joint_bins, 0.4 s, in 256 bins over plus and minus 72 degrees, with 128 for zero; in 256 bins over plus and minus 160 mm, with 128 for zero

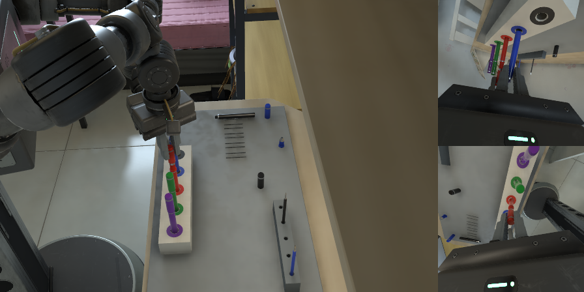R joints 136 35 -123 129 -64 26 71, 419 -250 1072, 0 0 -100, -95 -31 0, 14. L joints 77 8 -78 116 -44 -31 99, 426 -183 1040, 20 -85 -49, 97 23 0, 11. Torso joints 720. Base. Camera 382 -942 1742, 14 70 -70, 97 -24 -4

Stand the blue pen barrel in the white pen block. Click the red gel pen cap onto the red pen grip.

123 128 127 130 129 121 130 0 120 129 125 126 134 126 118 0 128 128 128 128
